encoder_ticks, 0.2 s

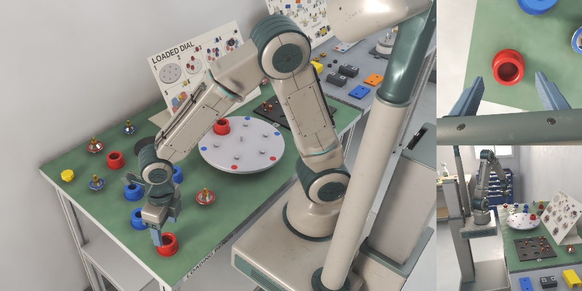R joints -49 17 4 123 -2 40 34, 304 314 72, -1 -1 -100, 34 -94 0, 68. Torso joints 489. Base. Camera -211 710 885, 50 -58 -64, -76 -65 0
1494,2243,2093,3452,2029,2504,2431,68,489,0,0,2048

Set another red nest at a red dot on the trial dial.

1494,2245,2093,3453,2030,2499,2431,68,489,0,0,2048
